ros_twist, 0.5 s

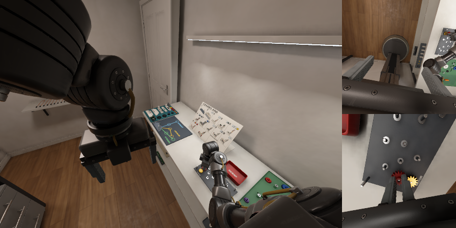R 454 -426 36, 0 0 -100, -64 77 0, 13. L 317 -2 536, 0 0 -100, 0 -100 0, 110. Base. Head -23 34. Camera 132 -35 799, 76 -32 -57, -39 -92 0

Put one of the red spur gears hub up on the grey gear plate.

right_twist: {linear: {x: 0.000, y: 0.000, z: -0.004}, angular: {x: 0.00, y: 0.00, z: 0.00}}
right_gripper: {position: 0.000}
left_twist: {linear: {x: 0.000, y: 0.000, z: 0.000}, angular: {x: 0.00, y: 0.00, z: 0.00}}
left_gripper: {position: 0.110}
cmd_vel: {linear: {x: 0.000, y: 0.000}, angular: {z: 0.000}}
head: {pan: 0.00, tilt: 0.00}
